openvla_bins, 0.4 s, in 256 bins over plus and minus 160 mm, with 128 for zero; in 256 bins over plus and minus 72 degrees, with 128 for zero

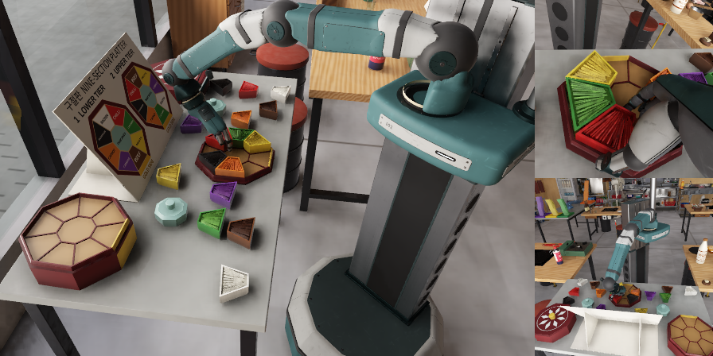R -138 -117 1266, 14 49 86, 60 65 -47, 47, tips 15 4 124, 15 89 126, 6 43 73. Base. Camera 793, 3 -75 -67

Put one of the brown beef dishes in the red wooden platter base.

129 111 115 129 129 129 125 128 128 128 128 128 128 128 128 129 128 128 128
